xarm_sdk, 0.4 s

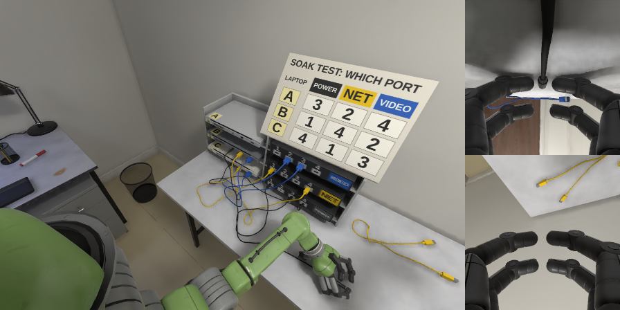R 506 -430 1101, 50 -35 -79, 57 82 0, 8, tips 18 -12 131, 18 12 131, -18 12 130, -18 -13 131. L 439 -200 816, -15 -77 -62, 98 -20 0, 18, tips 18 17 130, 18 -17 130, -18 -18 130, -18 17 131. Base. Head 25 41. Camera 108 34 1537, 68 32 -66, 42 -91 0
right.set_servo_cartesian([505.9, -429.8, 1100.8, 179.8, 37.9, 144.8])
right.set_gripper_position(57)
right.move_thumb(18.4, -12.2, 130.9)
right.move_index(18.4, 12.2, 130.9)
right.move_middle(-18.4, 11.9, 130.4)
right.move_ring(-18.4, -12.7, 131.1)
left.set_servo_cartesian([439.0, -199.8, 815.8, 179.7, 52.0, 78.3])
left.set_gripper_position(122)
left.move_thumb(17.9, 17.2, 130.3)
left.move_index(18.4, -17.0, 129.6)
left.move_middle(-18.4, -17.5, 130.4)
left.move_ring(-18.4, 16.8, 130.6)
base.move(0.0, 0.0, 0.0)
head.move(24.9, 41.3)

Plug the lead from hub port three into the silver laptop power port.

right.set_servo_cartesian([506.5, -430.0, 1100.4, 179.9, 37.8, 144.9])
right.set_gripper_position(58)
right.move_thumb(18.4, -12.2, 131.0)
right.move_index(18.4, 12.7, 130.4)
right.move_middle(-18.4, 11.5, 130.1)
right.move_ring(-18.4, -12.7, 131.2)
left.set_servo_cartesian([438.4, -199.4, 811.7, 180.0, 51.9, 78.7])
left.set_gripper_position(91)
left.move_thumb(18.5, 14.2, 130.2)
left.move_index(18.4, -13.9, 130.5)
left.move_middle(-18.4, -13.5, 130.4)
left.move_ring(-18.4, 12.8, 130.6)
head.move(24.8, 41.3)
